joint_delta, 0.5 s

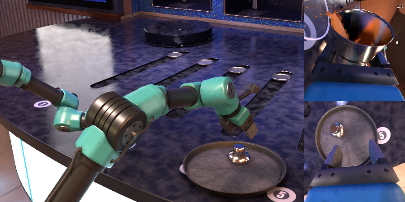R joints -7 34 76 -37 42 28, 801 -299 196, 57 -5 -82, -9 -100 0, 68. L joints 10 30 101 96 55 114, 659 186 115, 62 -78 -5, -18 -20 96, 79. Camera -244 -1050 823, 62 69 -38, 73 -68 -5

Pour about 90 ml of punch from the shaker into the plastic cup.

L500499494500506548486
